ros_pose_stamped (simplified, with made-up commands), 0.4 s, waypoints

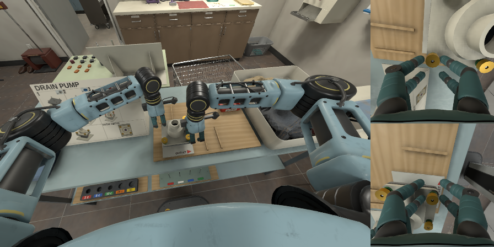R 385 -86 118, 0 0 -100, -99 -12 0, 28, tips 19 -22 131, 19 22 131, -19 22 131, -19 -22 131. L 486 56 116, 0 0 -100, -99 -11 0, 28, tips 19 22 131, 19 -22 131, -19 -22 131, -19 22 131. Base. Head -9 54. Camera 126 -12 583, 57 -9 -82, -15 -99 0
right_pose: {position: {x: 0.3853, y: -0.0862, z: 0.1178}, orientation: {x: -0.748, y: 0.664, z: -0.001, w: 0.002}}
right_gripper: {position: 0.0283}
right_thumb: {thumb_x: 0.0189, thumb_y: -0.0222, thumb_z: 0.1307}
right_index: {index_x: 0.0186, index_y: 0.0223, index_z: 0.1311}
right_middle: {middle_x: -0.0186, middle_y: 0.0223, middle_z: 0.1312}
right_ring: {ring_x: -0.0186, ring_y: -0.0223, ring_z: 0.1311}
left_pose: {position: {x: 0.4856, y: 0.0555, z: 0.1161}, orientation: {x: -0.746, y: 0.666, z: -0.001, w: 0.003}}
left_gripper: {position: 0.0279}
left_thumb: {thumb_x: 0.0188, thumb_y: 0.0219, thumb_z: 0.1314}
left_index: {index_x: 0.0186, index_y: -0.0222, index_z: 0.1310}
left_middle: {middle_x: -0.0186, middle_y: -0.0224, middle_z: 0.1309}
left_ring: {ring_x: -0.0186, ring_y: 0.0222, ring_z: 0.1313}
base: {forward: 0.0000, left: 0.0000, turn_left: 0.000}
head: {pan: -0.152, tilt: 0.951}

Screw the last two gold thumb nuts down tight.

right_pose: {position: {x: 0.3846, y: -0.0848, z: 0.1176}, orientation: {x: -0.739, y: 0.673, z: -0.001, w: 0.000}}
right_gripper: {position: 0.0000}
right_thumb: {thumb_x: 0.0189, thumb_y: -0.0073, thumb_z: 0.1256}
right_index: {index_x: 0.0186, index_y: -0.0008, index_z: 0.1221}
right_middle: {middle_x: -0.0186, middle_y: -0.0016, middle_z: 0.1217}
right_ring: {ring_x: -0.0186, ring_y: 0.0015, ring_z: 0.1215}
left_pose: {position: {x: 0.4855, y: 0.0570, z: 0.1183}, orientation: {x: -0.738, y: 0.675, z: -0.002, w: -0.001}}
left_gripper: {position: 0.0065}
left_thumb: {thumb_x: 0.0190, thumb_y: 0.0036, thumb_z: 0.1243}
left_index: {index_x: 0.0186, index_y: 0.0041, index_z: 0.1197}
left_middle: {middle_x: -0.0186, middle_y: 0.0027, middle_z: 0.1209}
left_ring: {ring_x: -0.0186, ring_y: -0.0040, ring_z: 0.1203}
